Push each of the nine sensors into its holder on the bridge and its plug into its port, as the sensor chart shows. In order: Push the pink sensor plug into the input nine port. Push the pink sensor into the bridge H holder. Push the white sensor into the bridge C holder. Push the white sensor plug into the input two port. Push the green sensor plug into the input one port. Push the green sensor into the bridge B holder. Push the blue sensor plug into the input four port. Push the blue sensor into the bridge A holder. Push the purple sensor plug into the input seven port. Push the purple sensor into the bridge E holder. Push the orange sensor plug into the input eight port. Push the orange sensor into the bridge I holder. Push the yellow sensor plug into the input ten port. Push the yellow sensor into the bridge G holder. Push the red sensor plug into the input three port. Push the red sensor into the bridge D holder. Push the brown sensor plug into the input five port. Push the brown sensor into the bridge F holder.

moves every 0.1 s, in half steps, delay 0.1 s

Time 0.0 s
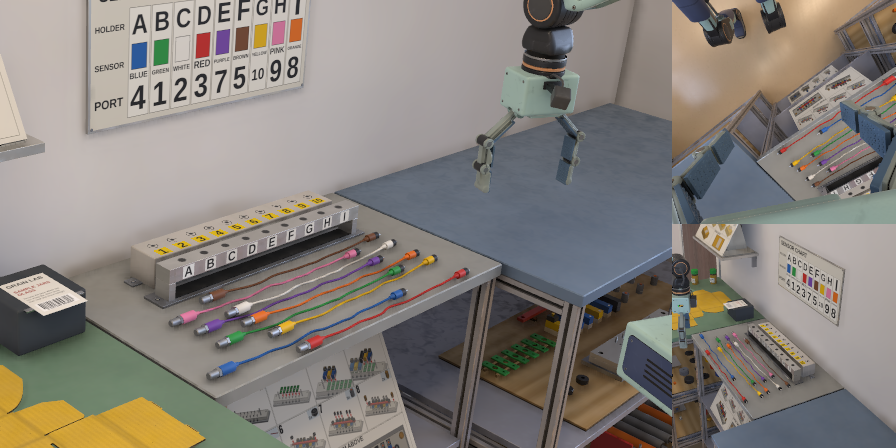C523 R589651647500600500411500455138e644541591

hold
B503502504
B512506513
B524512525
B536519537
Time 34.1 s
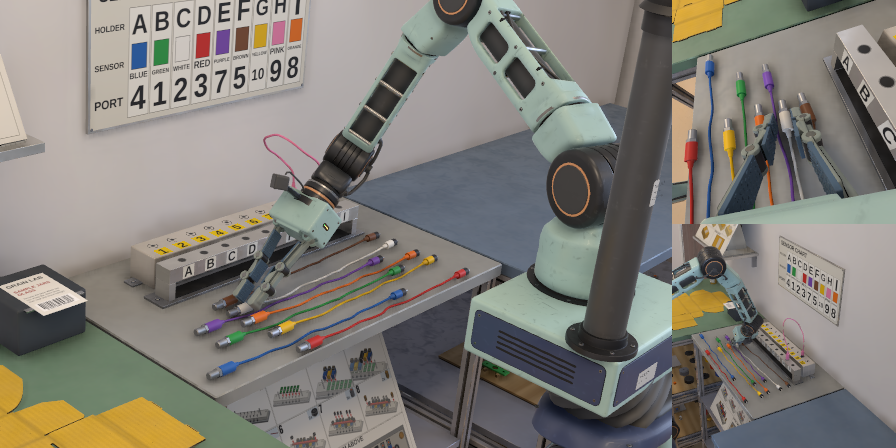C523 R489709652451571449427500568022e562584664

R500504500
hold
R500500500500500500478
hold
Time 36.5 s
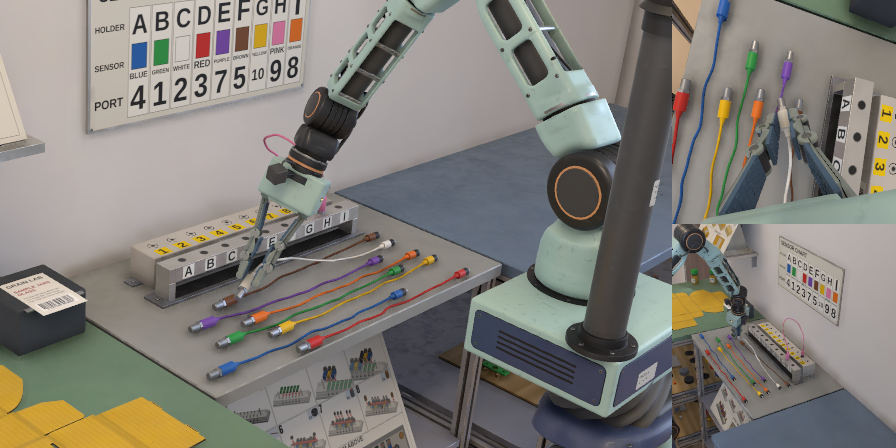C523 R489696651466593485406468515014e560559635

R501458511562458501500
R500462513563456502500
R500464516563456502500
R500466521563456502500
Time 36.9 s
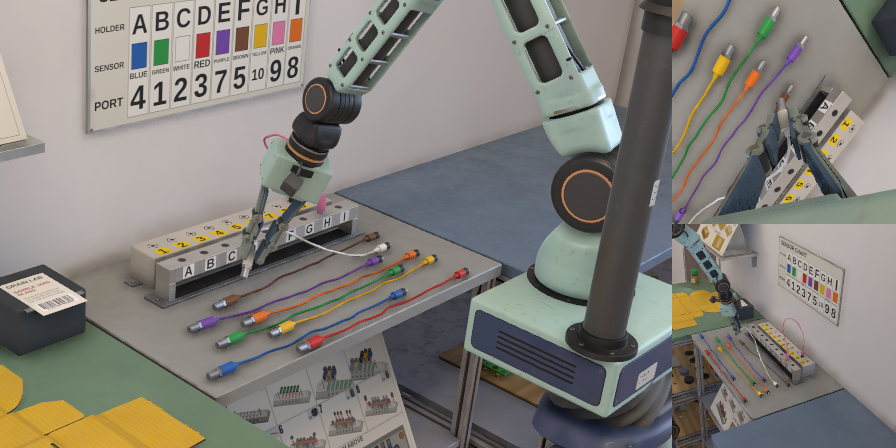C523 R489688653464593512409468474014e561553620

R497470524562458501500
R494474531560458502500
R492478536554464503500
R491484541542472502500e473516476
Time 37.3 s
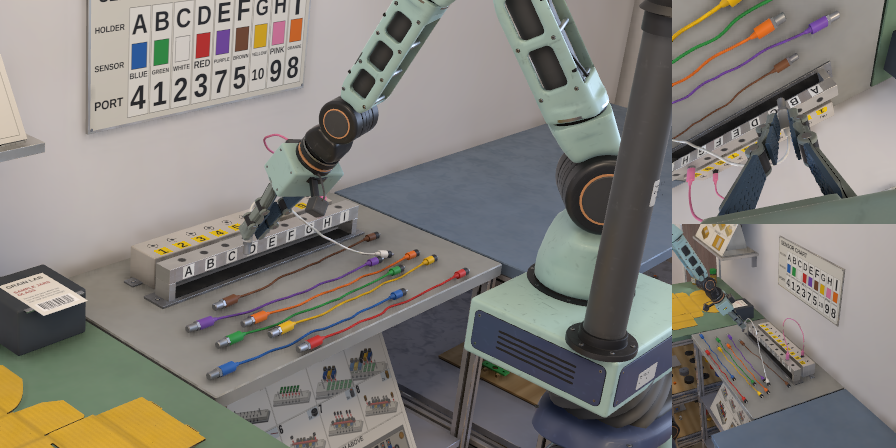C523 R488682659454580538425488435014e558552601

R484492543523486501500e481514506
R481500544e483512523
R478506539
R476512536
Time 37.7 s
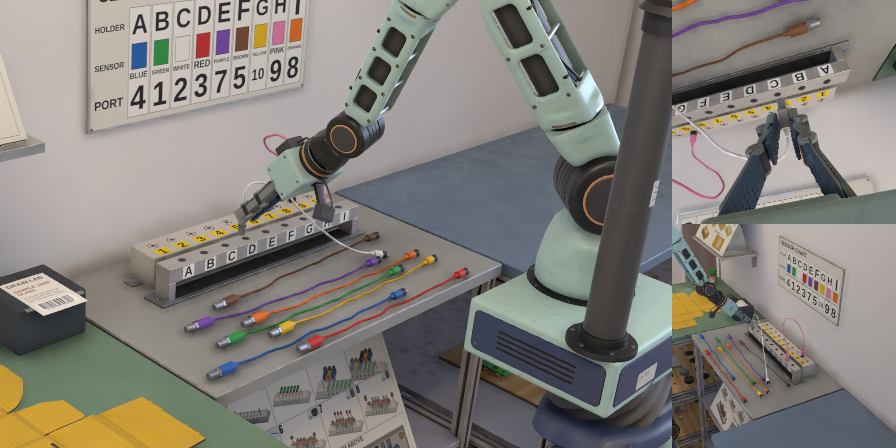C523 R484679669447571547434501425014e552556602

R476518531
R476522527
R481520519
R489514513
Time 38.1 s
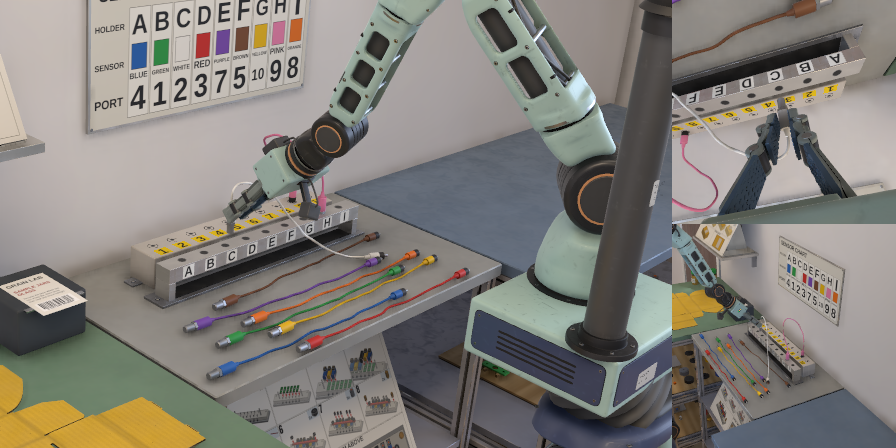C523 R480683675447571547434501425014e548559606

R494506506
hold
hold
hold
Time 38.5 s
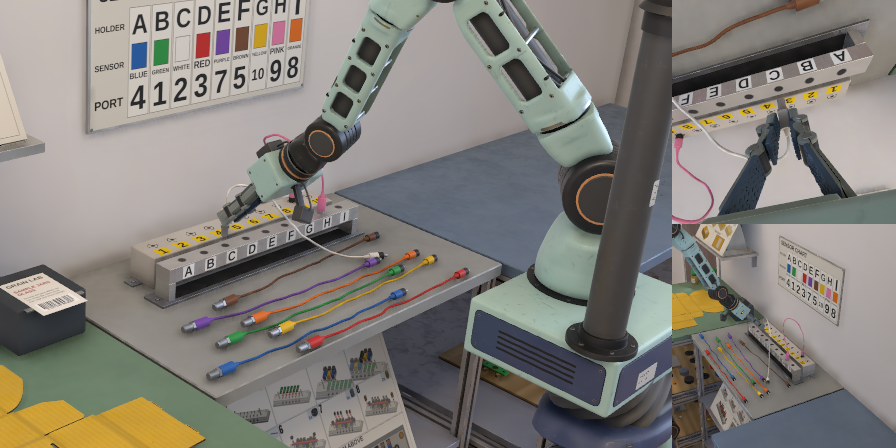C523 R478685676447571547434501425014e546561608

hold
hold
hold
hold
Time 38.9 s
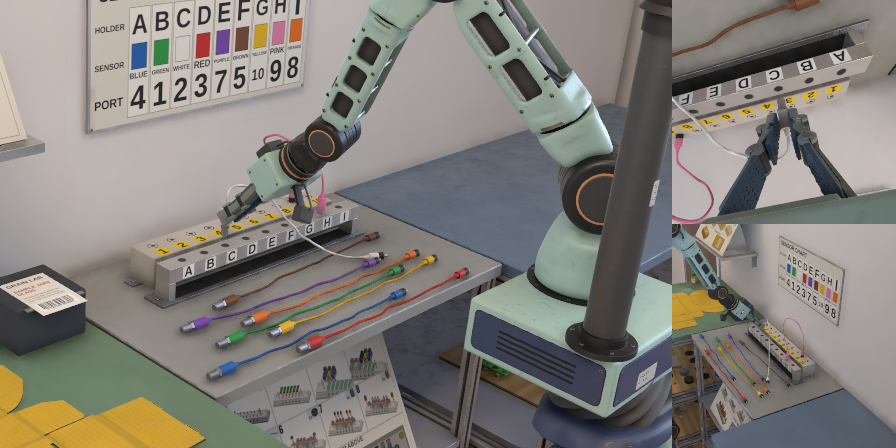C523 R478685676447571547434501425014e546561608

hold
hold
hold
hold
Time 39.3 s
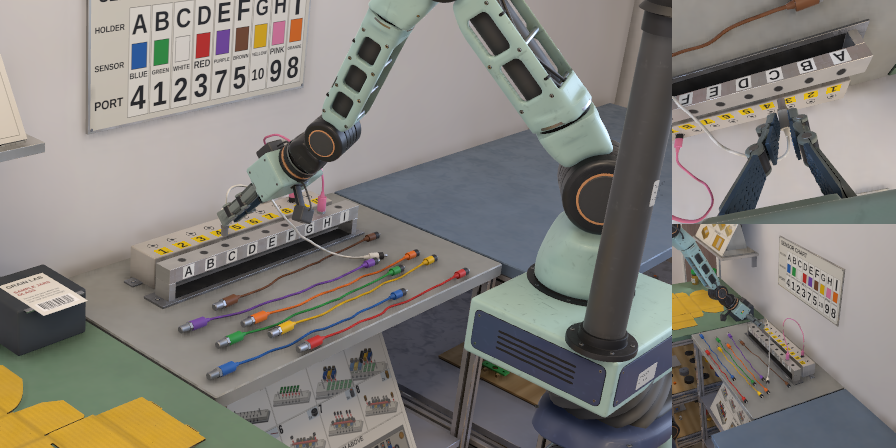C523 R478685676447571547434501425014e546561608

R502510499
R504518498501500497500
R504518498
R501514497
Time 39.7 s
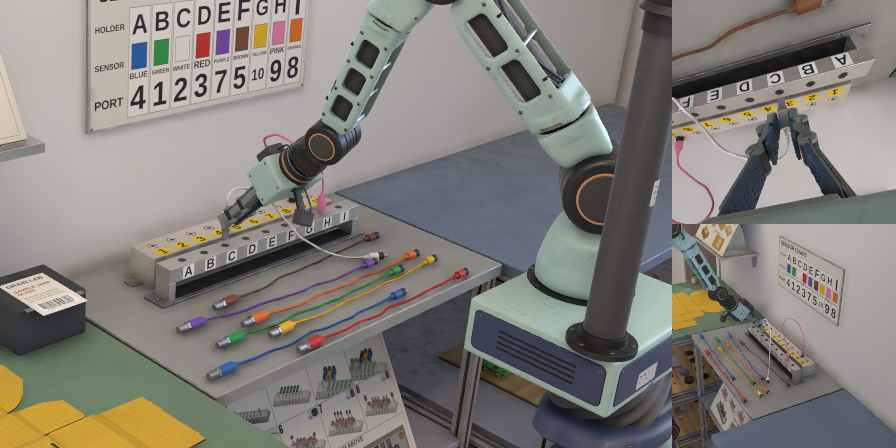C523 R478687676448571547434502425014e544563608

R500514500
R500512500
R500512500
R500516500
